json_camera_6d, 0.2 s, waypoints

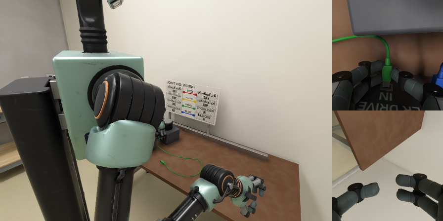R 313 304 547, 74 49 47, 44 -87 21, 22, tips 0 -20 130, 12 19 131, -12 20 131. L -47 211 1222, 1 94 34, -67 -25 70, 9, tips 0 12 144, 12 -14 146, -12 -14 146. Base. Camera 717, 2 -93 -38
{"right": {"position": [0.313, 0.304, 0.547], "rotation": [-0.510, -0.048, 0.859, 0.441, -0.872, 0.212], "gripper": 0.022, "thumb": [0.000, -0.020, 0.130], "index": [0.012, 0.019, 0.131], "middle": [-0.012, 0.020, 0.131]}, "left": {"position": [-0.047, 0.211, 1.222], "rotation": [-0.745, 0.231, -0.626, -0.667, -0.250, 0.702], "gripper": 0.009, "thumb": [0.000, 0.012, 0.144], "index": [0.012, -0.014, 0.146], "middle": [-0.012, -0.014, 0.146]}, "base": [0.000, 0.000, 0.000]}

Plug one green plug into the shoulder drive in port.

{"right": {"position": [0.313, 0.304, 0.547], "rotation": [-0.510, -0.050, 0.859, 0.441, -0.872, 0.211], "gripper": 0.022, "thumb": [0.000, -0.020, 0.129], "index": [0.012, 0.019, 0.130], "middle": [-0.012, 0.019, 0.131]}, "left": {"position": [-0.045, 0.211, 1.224], "rotation": [-0.744, 0.225, -0.628, -0.668, -0.246, 0.703], "gripper": 0.000, "thumb": [0.000, -0.014, 0.129], "index": [0.012, 0.008, 0.136], "middle": [-0.012, 0.009, 0.135]}, "base": [0.000, 0.000, 0.000]}
